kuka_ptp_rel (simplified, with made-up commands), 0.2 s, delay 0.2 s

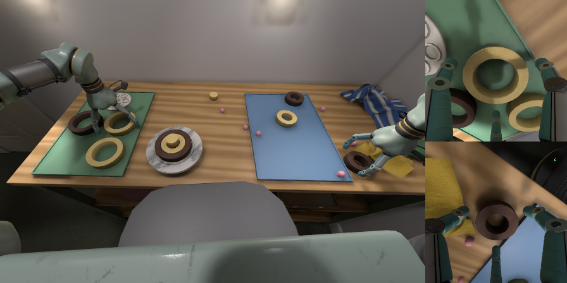R joints 76 92 -83 107 -122 100 79, 334 -541 37, 0 0 -100, 8 100 0, 106, tips 0 -61 146, 53 31 147, -52 30 147. L joints 95 48 -104 79 -114 96 -104, 562 361 46, 0 0 -100, -25 -97 0, 142, tips 0 82 146, 71 -41 147, -71 -40 147. Torso joints 305. Base. Camera 98 -5 510, 58 -3 -81, -5 -100 0

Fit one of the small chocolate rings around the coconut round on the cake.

R: GRIP(106.0)
